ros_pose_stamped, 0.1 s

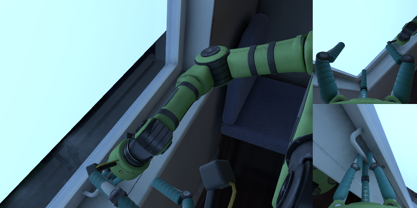R 506 99 873, 53 7 -85, 85 1 53, 17. L 301 349 1242, 91 -38 -19, -41 -90 -16, 102. Camera 148 558 1613, 33 -68 -65, -90 -44 1
right_pose: {position: {x: 0.5057, y: 0.0987, z: 0.8729}, orientation: {x: 0.670, y: 0.689, z: 0.218, w: 0.170}}
right_gripper: {position: 0.0166}
left_pose: {position: {x: 0.3006, y: 0.3489, z: 1.2420}, orientation: {x: 0.741, y: -0.213, z: 0.632, w: 0.071}}
left_gripper: {position: 0.1020}

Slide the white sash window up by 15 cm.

right_pose: {position: {x: 0.5049, y: 0.0982, z: 0.9285}, orientation: {x: 0.671, y: 0.686, z: 0.223, w: 0.172}}
right_gripper: {position: 0.0002}
left_pose: {position: {x: 0.2979, y: 0.3477, z: 1.2434}, orientation: {x: 0.740, y: -0.213, z: 0.633, w: 0.071}}
